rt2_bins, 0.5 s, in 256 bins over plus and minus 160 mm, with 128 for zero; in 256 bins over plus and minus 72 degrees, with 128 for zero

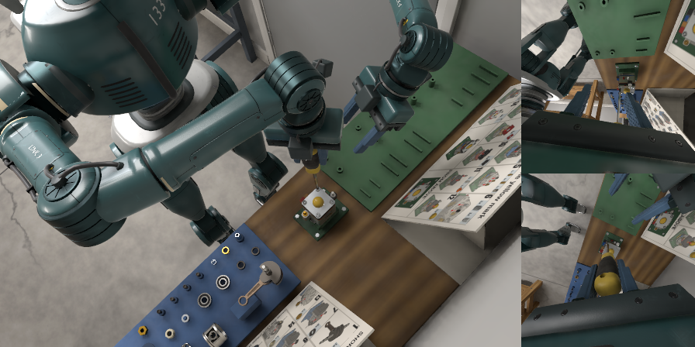R 423 88 237, 0 0 -100, 80 60 0, 33. L 416 198 160, -22 -54 -81, 93 -38 0, 60. Base. Camera 692 -94 888, -42 14 -89, 66 72 -20

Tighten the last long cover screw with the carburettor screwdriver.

0 128 128 128 128 128 96 255 128 128 128 128 128 128 116 128 128 128
